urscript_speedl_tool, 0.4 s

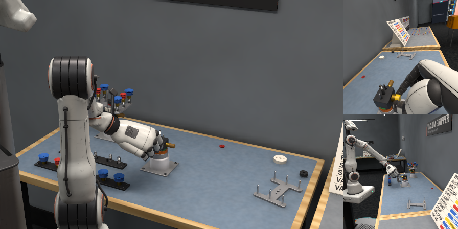R -52 808 1530, 31 74 60, 89 0 -46, 3, tips 22 48 176, 23 83 178, 9 63 89, -15 61 79, -30 59 72. Camera 917, 1 41 91, 100 -1 0

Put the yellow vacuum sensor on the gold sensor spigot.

speedl(in_tool([0.000, 0.000, -0.001, 0.00, 0.00, 0.00]), a=5)
rq_move(228)
set_thumb([0.000, -0.026, 0.001])
set_index([-0.003, 0.028, 0.001])
set_middle([0.000, -0.003, 0.015])
set_ring([0.001, -0.004, 0.012])
set_little([0.000, 0.000, 0.008])
